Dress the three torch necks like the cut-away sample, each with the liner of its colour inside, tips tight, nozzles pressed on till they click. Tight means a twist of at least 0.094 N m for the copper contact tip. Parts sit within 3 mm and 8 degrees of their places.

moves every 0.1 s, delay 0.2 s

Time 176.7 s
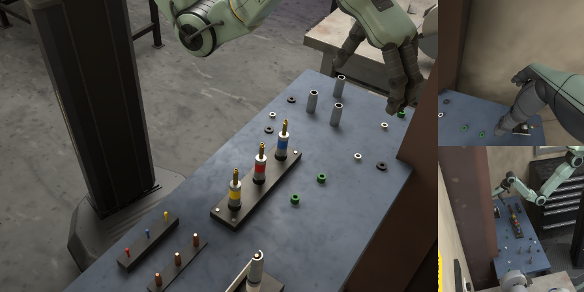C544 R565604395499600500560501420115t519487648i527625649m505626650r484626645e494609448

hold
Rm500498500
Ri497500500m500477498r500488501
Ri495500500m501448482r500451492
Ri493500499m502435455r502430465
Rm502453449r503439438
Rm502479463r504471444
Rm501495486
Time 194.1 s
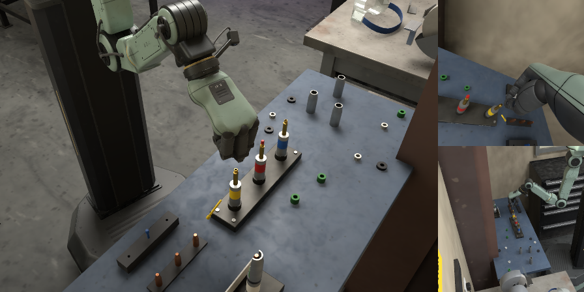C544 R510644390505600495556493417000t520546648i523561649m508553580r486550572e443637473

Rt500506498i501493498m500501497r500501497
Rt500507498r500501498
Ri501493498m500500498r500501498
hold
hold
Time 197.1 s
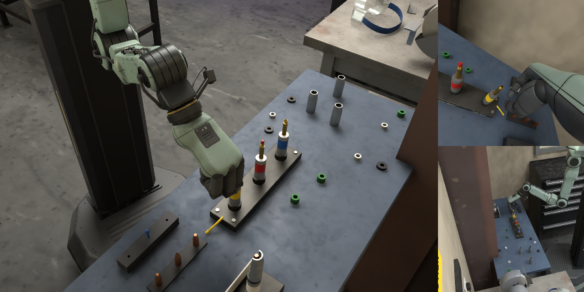C544 R502664383501600499569498428000t520542647i522571649m508552587r486548577e439637474

R492525492500497501500t500504499i500497499m500500498r500500498
R495512496t500499500i500500501m500500501r500499501
Rm500500501
hold
R501500500i500501500
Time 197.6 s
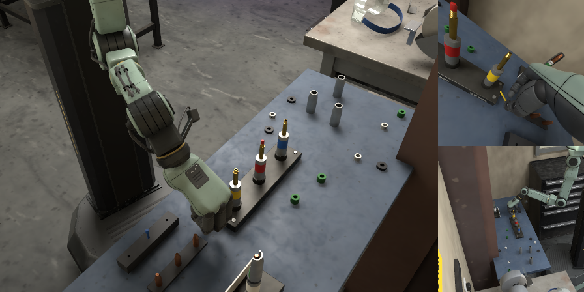C544 R497681378499600500576501434001t520542648i521572649m508552588r486549578e438637473

Rt500498501i499502500
R500499500t500496501i499504500
R500496500t500496500
R500492499
R500490499
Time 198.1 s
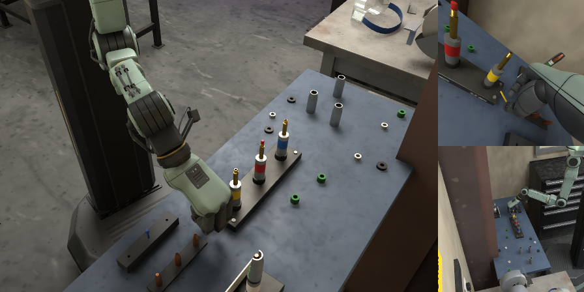C544 R497681379499600500575501434008t519537649i521575650m508552590r486548580e438637473

R500493500
hold
hold
hold
R500502499500506500500t500504500i500497500
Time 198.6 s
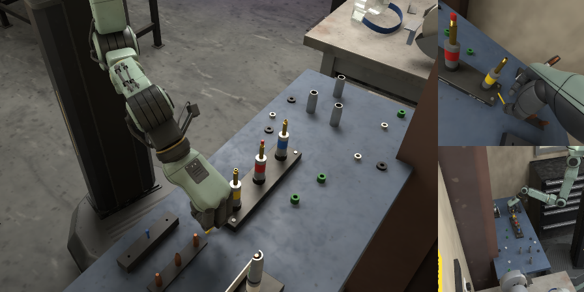C544 R497678378499600500575501434012t519534648i520577650m508552590r486548580e439637473

R500504498500512499500i501496499m500500499r500501499
R500505499500513500500t501506499i501493498m500500496r500500497
R500505500500512500500t500501500i500499500m500500499r500501500
R500510500500508500500t500502500i500499500r501500500
R500515499t500499501i499503501m500500502r500500502
